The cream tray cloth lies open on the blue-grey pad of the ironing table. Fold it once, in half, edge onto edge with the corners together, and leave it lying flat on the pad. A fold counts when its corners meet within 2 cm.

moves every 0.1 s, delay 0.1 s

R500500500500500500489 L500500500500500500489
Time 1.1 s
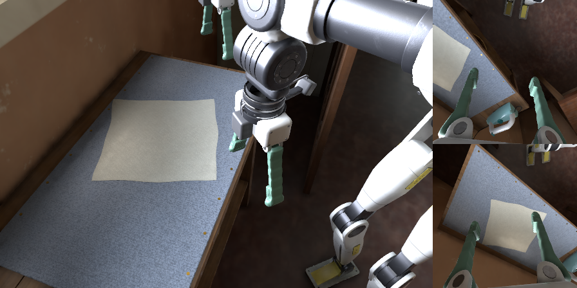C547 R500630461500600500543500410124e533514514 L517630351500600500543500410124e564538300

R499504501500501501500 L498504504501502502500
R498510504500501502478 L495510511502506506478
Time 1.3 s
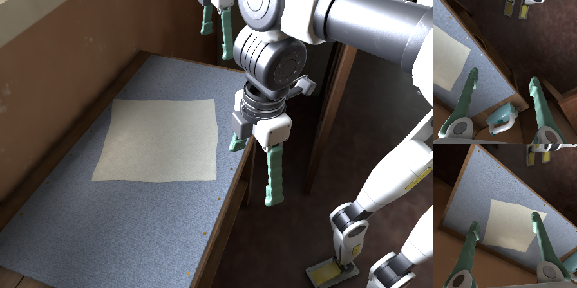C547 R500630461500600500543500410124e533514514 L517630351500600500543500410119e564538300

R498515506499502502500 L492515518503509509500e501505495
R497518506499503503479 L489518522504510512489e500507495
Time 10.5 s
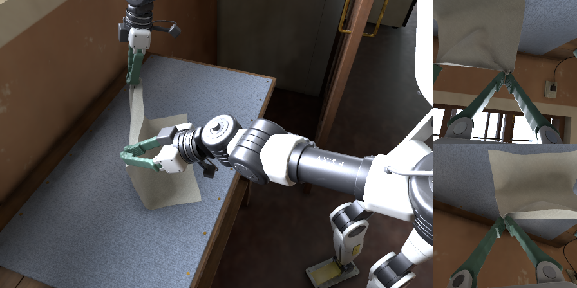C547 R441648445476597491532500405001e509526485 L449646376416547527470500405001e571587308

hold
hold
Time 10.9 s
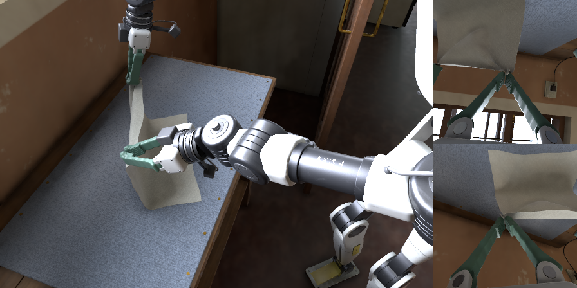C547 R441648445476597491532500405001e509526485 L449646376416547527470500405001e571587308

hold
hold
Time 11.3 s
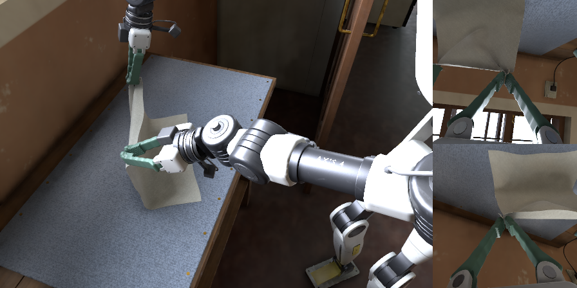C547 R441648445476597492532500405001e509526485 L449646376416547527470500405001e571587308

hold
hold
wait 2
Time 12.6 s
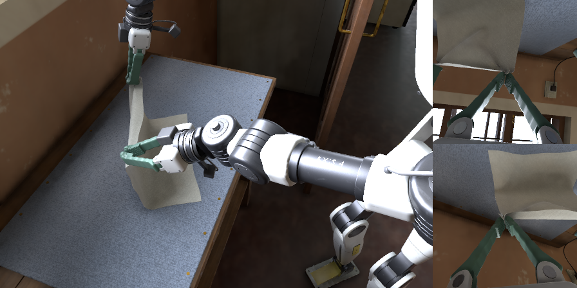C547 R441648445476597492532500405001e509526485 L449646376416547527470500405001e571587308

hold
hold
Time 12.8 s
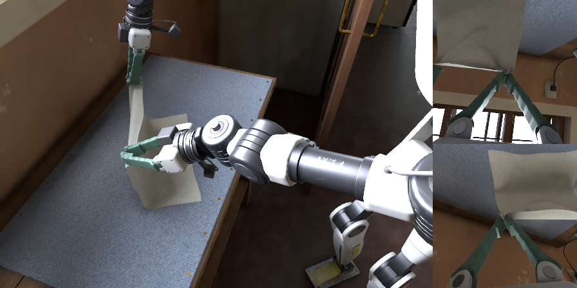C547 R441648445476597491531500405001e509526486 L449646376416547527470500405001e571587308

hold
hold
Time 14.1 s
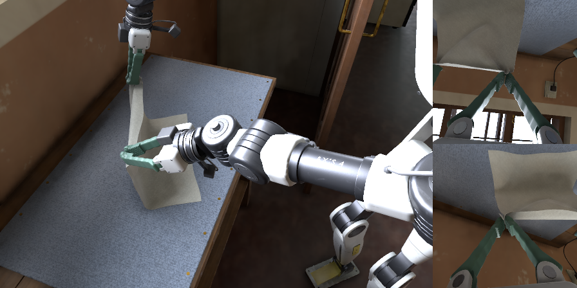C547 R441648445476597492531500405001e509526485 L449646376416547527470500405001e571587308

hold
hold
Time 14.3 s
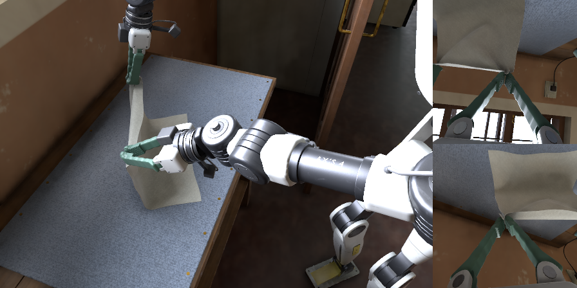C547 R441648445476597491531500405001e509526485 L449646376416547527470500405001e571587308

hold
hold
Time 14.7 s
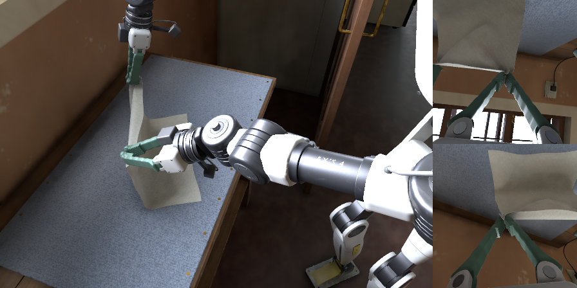C547 R441648445476597492531500405001e509526485 L449646376416547527470500405001e571587308

hold
hold
hold
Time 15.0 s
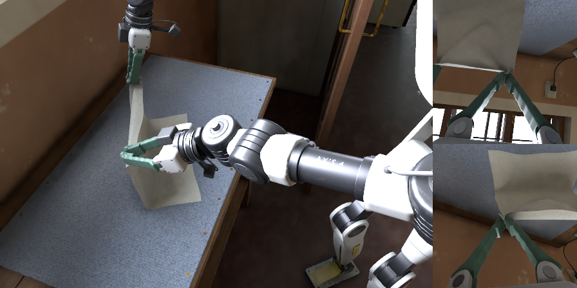C547 R441648445476597492531500405001e509526485 L449646376416547527470500405001e571587308

hold
R501512501500499500500 L502512501
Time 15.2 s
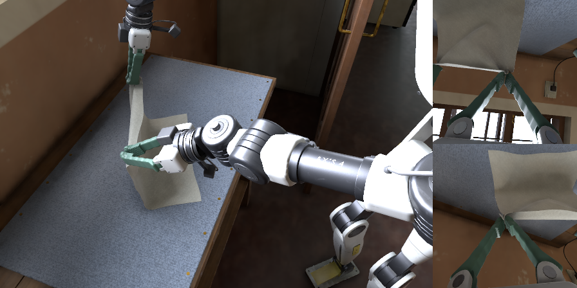C547 R441648445476597492531500405001e509526485 L449646376416547527470500405001e571587308

R502524503 L505524503500501500500
R509534505 L512534505500503500500
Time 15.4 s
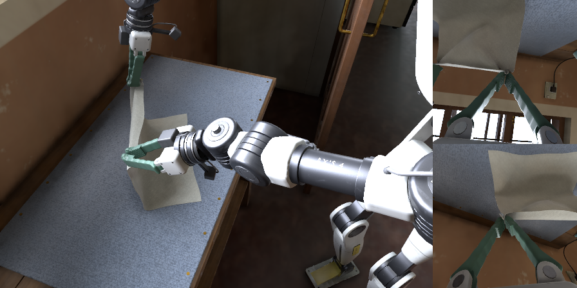C547 R442652446476597492532500405001e509527485 L450649377416547527469500405001e572588308

R516537506500499501500 L518537506500504500500
R522538507 L525539507500503500500e511520499
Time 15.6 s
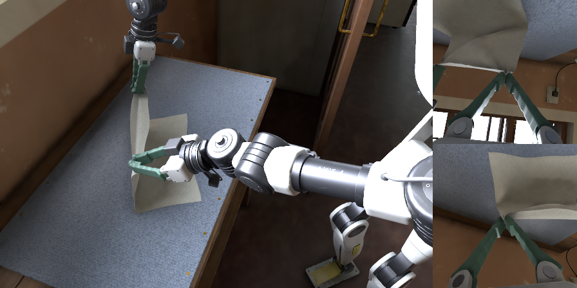C547 R444660447476597492532500405001e508531485 L453657378417547529467500406001e574592310

R525535507500499500500 L528536508500503500500e511519497
R529532508500498500500 L531533508500504500500e513519493
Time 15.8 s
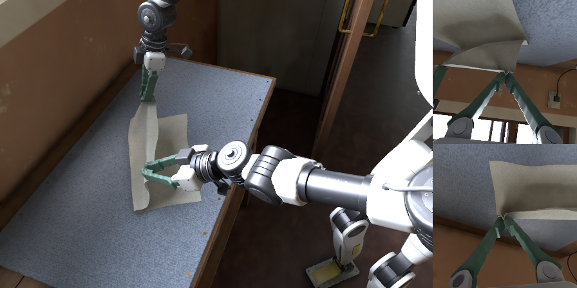C547 R449668448476597492533500406001e508536486 L459665380417547531465500406001e576596310

R533529509 L535529508500504500500e514518489
R537524509499499500500 L538524508500503500500e514516485
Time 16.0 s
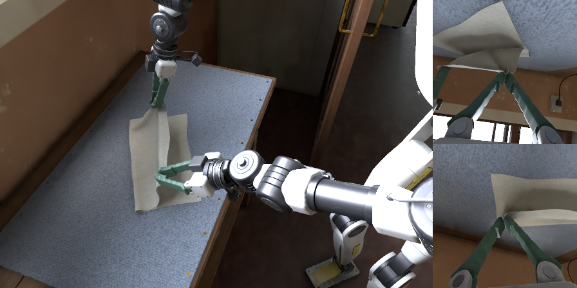C547 R455675450476597492535501406001e508539488 L466672381419547534462500408001e579601308

R537520508499499500500 L540521509500503500500e513515485
R530520506500499500500 L531520507500503500500e511513492
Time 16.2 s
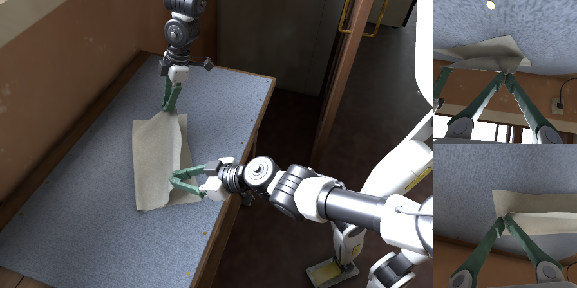C547 R464680452476597491535500406001e509542492 L474677383419547535460500408001e582604305

R519521504 L519520505500503500500e509511500
R508521502500499499500e495509492 L508521503e506509507
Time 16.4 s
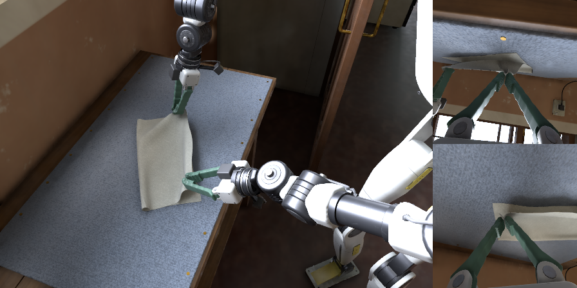C547 R470684453475596491536500407001e510544494 L481681385420547537458500409001e584607303

R501519501e492506485 L501519501500502500500e504507511
R497514500500499500500e493506486 L497514500e503505512
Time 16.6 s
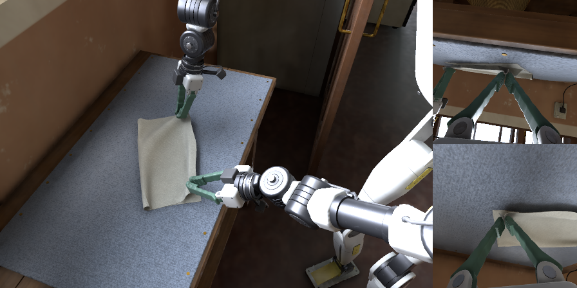C547 R471689454476597491536500407001e510546493 L482686385420547538457500410001e586609304

R496510499 L496510499e502503511
R497506500 L498506499e500501506
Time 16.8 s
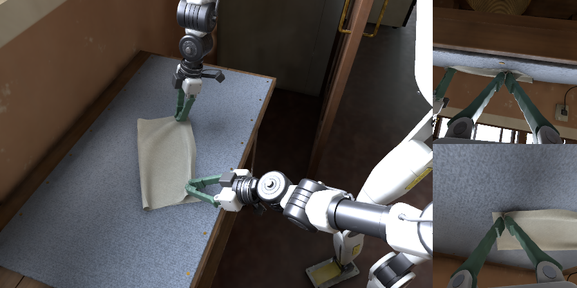C547 R470692453476597491537500407001e508547489 L481689385421547539456500410001e587611307

hold
L499502500500500500500
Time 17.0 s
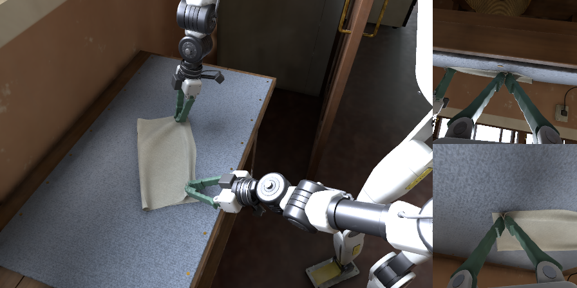C547 R470692453476597490537500407001e508548488 L481689385421547539456500410001e587611309

hold
hold
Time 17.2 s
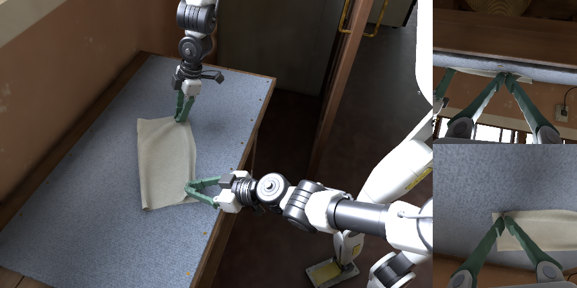C547 R470692453476597490537500407001e508548488 L481689385421547539456500410001e587611309

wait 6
R499502501500500500510 L499502499500500500510
R499501502500500500521 L499502498500500500521
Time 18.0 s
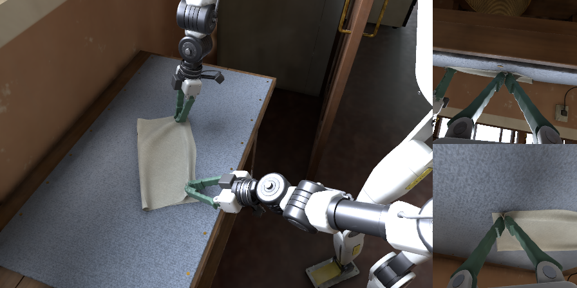C547 R470692453476597490537500407001e508548488 L481689385421547539456500410001e587611309

R499501504 L500501496
R499500504 L501501494
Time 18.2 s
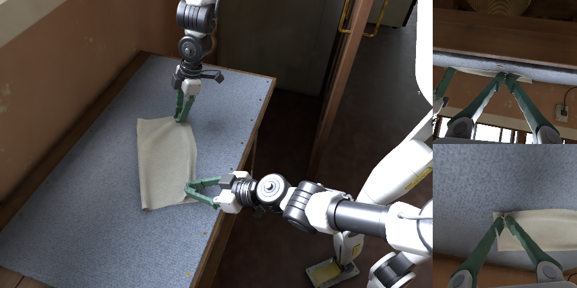C547 R469692454476597491537500407012e508548489 L481689385421546539456500410007e587611309

R500501504 L502502495
R499502504 L501502495
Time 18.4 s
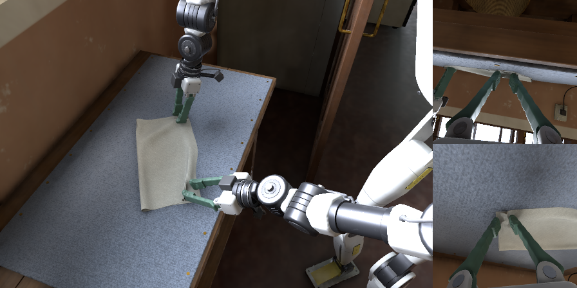C547 R469691455476597490537500407022e508548489 L481689384421546539456500410022e587611307

R499502505 L500502495
R500500504 L500501496
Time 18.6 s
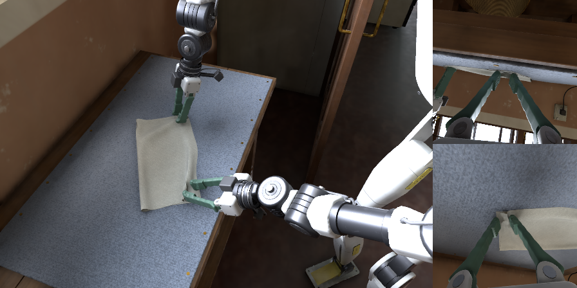C547 R469691455476597490537499407023e508548490 L481689383421546539456500410022e587611306

R500494503 L500495497
R500484501500500500525 L500485498499500499526
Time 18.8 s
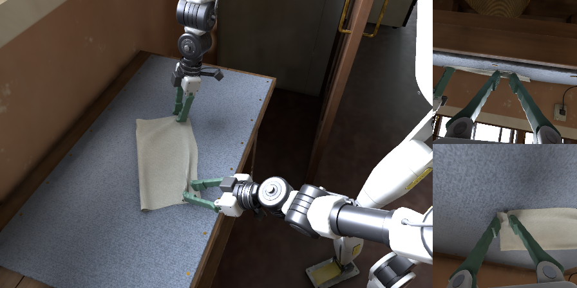C547 R469691456476597490537500407022e509548490 L481689383421547539456500410022e587611306

R503469500 L503468500
R508457501500500500540 L509458501500500500540e492480470
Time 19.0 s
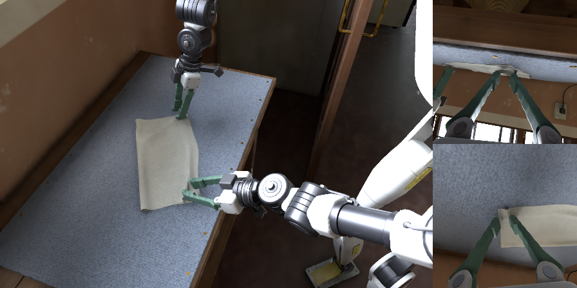C547 R469687456476597490537500407022e510546492 L481684382421547539456500410027e586610303

R516453502501500500540 L515452503501500500540e493479468
R521454503501500500540 L520453504500501500540e497482470
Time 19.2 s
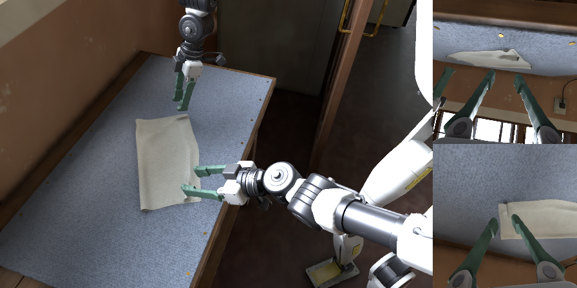C547 R472676457476597490537500407040e513539497 L484674383421547539456500410054e585605296

R524459505500500500540 L523458504500501500540e499485474
R525464504500500499540 L525463505500500500540e500488479
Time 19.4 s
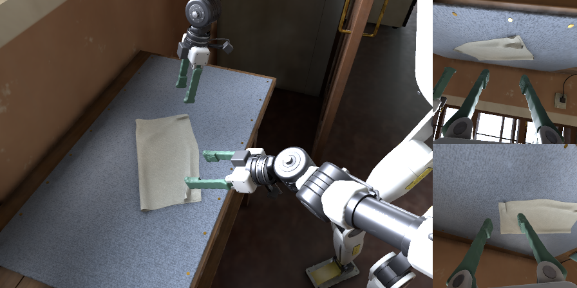C547 R476666457475596490537500407068e518533504 L489664383421547539455500410082e584601289

R523474504501500499540 L522474505500500500534e501493486
R517484503501500499534 L516483503e502496491
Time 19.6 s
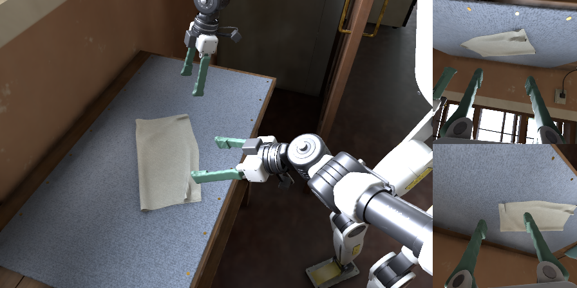C547 R482659458476596490537500407097e524529511 L494657385421547539456500410111e584599284

R508493502 L508493502e501499496
R502499501 L502499500e500500499
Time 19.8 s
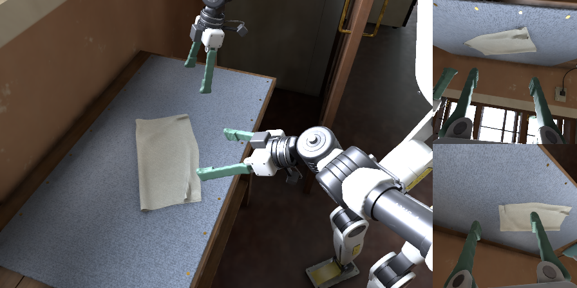C547 R485656459476597490537500407124e527528514 L497654385421547539455500410124e584598282

R500501500500500500500
hold
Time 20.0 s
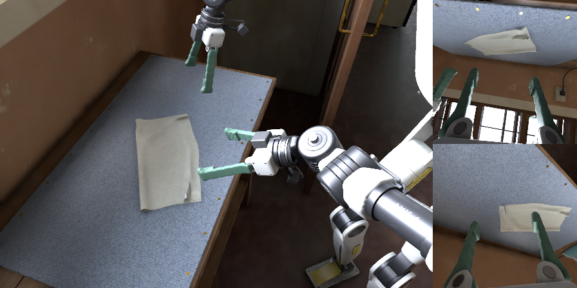C547 R485656459476597491537500407124e528528514 L498654385421547539456500410124e584598282

hold
hold
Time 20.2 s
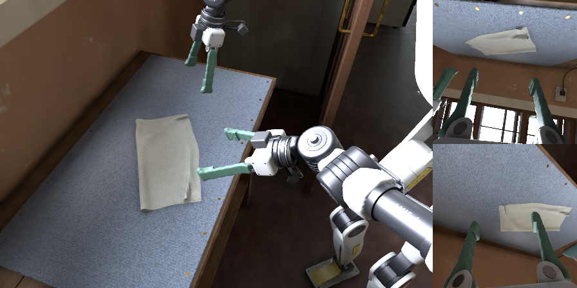C547 R485656459476597490537500407124e528528515 L497654385421547539455500410124e585597282

L500500500
hold
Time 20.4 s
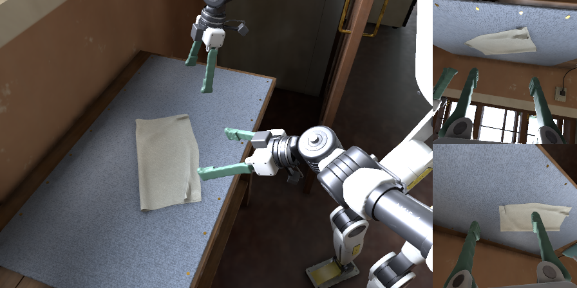C547 R485656459476597490537500407124e528528515 L498654385421547539455500410124e585597282

hold
hold
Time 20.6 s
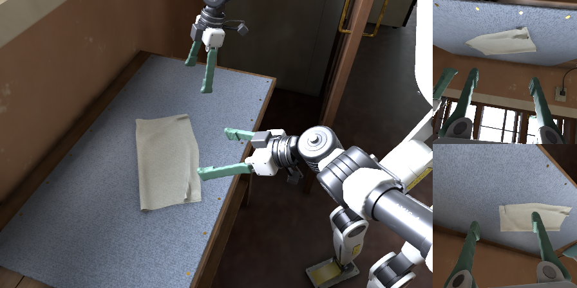C547 R485656459476597490537500407124e528528515 L497654385421547539455500410124e585597282

hold
hold
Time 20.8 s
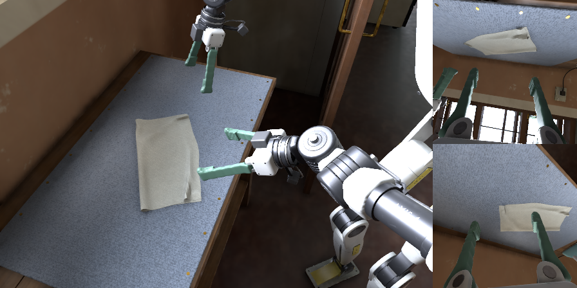C547 R485656459476597490537500407124e528528515 L498654385421547539455500410124e585597282

hold
hold
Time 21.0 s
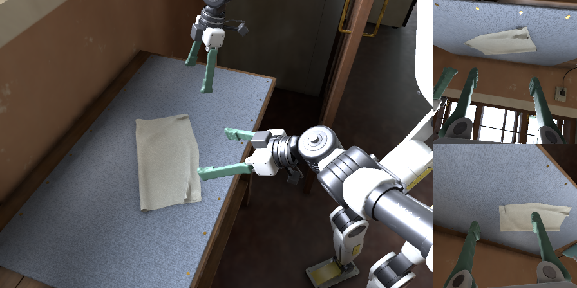C547 R485656459476597490537500407124e528528515 L498654385421547539455500410124e585597282

done
